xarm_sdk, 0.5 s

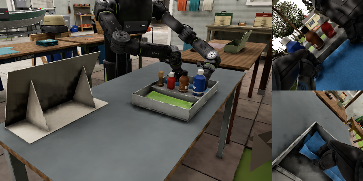R 462 36 839, 4 -19 -98, -22 96 -20, 2, tips 14 34 103, 18 49 105, 3 48 104, -11 44 103, -23 46 92. L 611 68 839, 5 -20 -98, -22 95 -21, 0, tips 16 -41 101, 18 -53 107, 3 -47 105, -11 -42 102, -23 -44 92. Base. Camera 1243 -851 1260, -74 56 -37, 61 79 0
right.set_servo_cartesian([462.2, 36.2, 839.3, -168.5, -0.1, -167.3])
right.set_gripper_position(17)
right.move_thumb(13.8, 34.4, 102.7)
right.move_index(17.6, 49.0, 104.8)
right.move_middle(3.2, 48.2, 104.4)
right.move_ring(-10.7, 44.3, 102.7)
right.move_little(-22.8, 45.7, 92.0)
left.set_servo_cartesian([610.6, 67.9, 839.2, -168.0, 0.1, -167.2])
left.set_gripper_position(0)
left.move_thumb(15.9, -40.8, 101.4)
left.move_index(18.5, -52.6, 106.8)
left.move_middle(3.2, -47.3, 105.1)
left.move_ring(-10.8, -42.1, 102.5)
left.move_little(-23.3, -43.6, 92.1)
base.move(0.0, 0.0, 0.0)

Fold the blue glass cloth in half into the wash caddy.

right.set_servo_cartesian([464.6, 32.6, 832.2, -168.1, 0.2, -167.2])
right.set_gripper_position(4)
right.move_thumb(14.9, 46.7, 97.5)
right.move_index(17.3, 40.6, 101.7)
right.move_middle(3.4, 44.6, 102.7)
right.move_ring(-10.7, 44.0, 102.6)
right.move_little(-22.7, 45.6, 92.0)
left.set_servo_cartesian([614.4, 63.3, 833.9, -167.9, 0.3, -167.2])
left.move_thumb(18.7, -71.2, 79.3)
left.move_index(15.7, -24.3, 93.3)
left.move_middle(4.5, -36.2, 99.1)
left.move_ring(-10.7, -42.7, 101.6)
base.move(-0.2, 0.0, 0.0)
